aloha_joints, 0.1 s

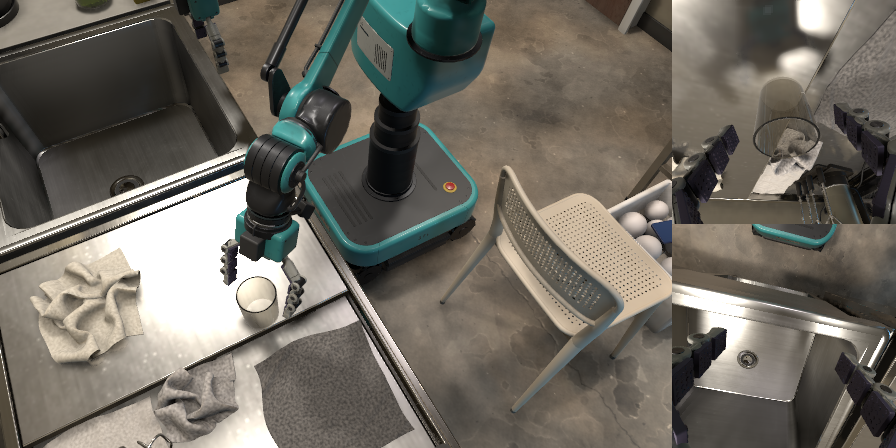R joints -23 29 124 0 90 23, 531 36 112, 0 0 -100, 0 100 0, 116. L joints 32 50 120 0 70 0, 663 573 61, 29 18 -94, -53 85 0, 105. Torso joints 201. Camera 736 978 856, -26 -49 -83, -88 47 0
[0.558, 0.877, 2.097, 0.000, 1.218, -0.004, 0.91, -0.403, 0.500, 2.165, -0.001, 1.569, 0.403, 1.00, 0.201]

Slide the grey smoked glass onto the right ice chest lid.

[0.558, 0.938, 2.127, 0.000, 1.217, -0.003, 0.91, -0.402, 0.498, 2.165, -0.001, 1.569, 0.403, 1.00, 0.201]
